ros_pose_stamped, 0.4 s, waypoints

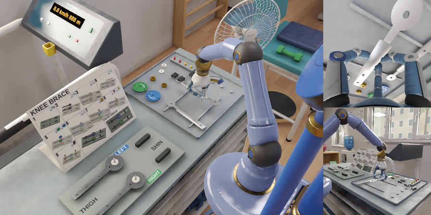R 497 -248 51, 0 0 -100, 8 100 0, 22, tips 0 -26 133, 12 11 129, -12 11 129. Base. Camera -87 742 1138, 44 -53 -72, -76 -65 1
pose: {position: {x: 0.4967, y: -0.2477, z: 0.0514}, orientation: {x: -0.038, y: -0.999, z: 0.002, w: 0.001}}
gripper: {position: 0.0224}
thumb: {thumb_x: 0.0000, thumb_y: -0.0258, thumb_z: 0.1328}
index: {index_x: 0.0116, index_y: 0.0106, index_z: 0.1295}
middle: {middle_x: -0.0120, middle_y: 0.0107, middle_z: 0.1293}
base: {forward: 0.0000, left: 0.0000, turn_left: 0.000}

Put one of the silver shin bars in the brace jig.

pose: {position: {x: 0.5155, y: -0.1040, z: 0.0807}, orientation: {x: -0.273, y: -0.962, z: 0.007, w: 0.003}}
gripper: {position: 0.0081}
thumb: {thumb_x: 0.0000, thumb_y: -0.0167, thumb_z: 0.1275}
index: {index_x: 0.0078, index_y: 0.0040, index_z: 0.1254}
middle: {middle_x: -0.0074, middle_y: 0.0046, middle_z: 0.1254}
base: {forward: 0.0000, left: -0.0001, turn_left: 0.000}
